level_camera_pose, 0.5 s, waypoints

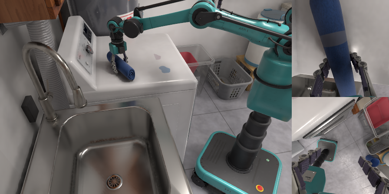R 433 433 1350, 0 100 0, 57 0 82, 116. L -158 637 1012, 0 100 0, 82 0 57, 55. Camera 1631, -1 65 76, 100 2 0
R608608587500600500557500582116 L461659503500600500582500557055

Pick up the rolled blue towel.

R609608587500600500557500582116 L470653504501600500586499550047
